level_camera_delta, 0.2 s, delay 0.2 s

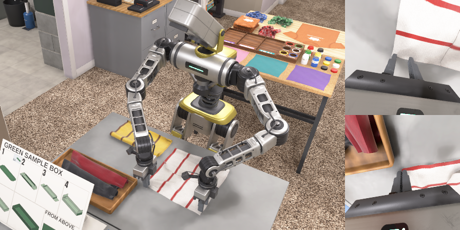R -55 1118 1023, 6 100 -4, 46 0 89, 3. L 174 1105 908, -1 100 -1, 52 1 86, 31. Base. Camera 1952, 3 59 80, 100 -5 0

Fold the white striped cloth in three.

R500504501500500500502 L503496505498500500500 B500500500
